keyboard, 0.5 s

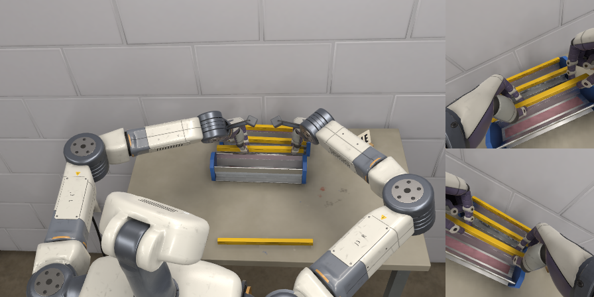R 127 1057 978, -21 98 2, 11 0 99, 3, tips 15 31 124, 16 54 125, 7 45 63, -10 43 56, -22 41 51. L -14 1061 996, 30 95 -3, -11 0 -99, 3, tips 15 -32 124, 16 -55 126, 6 -45 63, -10 -43 56, -22 -42 51. Camera 1155, -6 73 68, 100 8 0

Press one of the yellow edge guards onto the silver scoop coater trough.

R> f2 w2 q1 l1 x3 index 0 1 -1 middle 0 -1 2 ring 0 -1 1 little 1 -1 2 L> f5 q1 l1 x3 thumb 0 -5 -2 index 1 6 -3
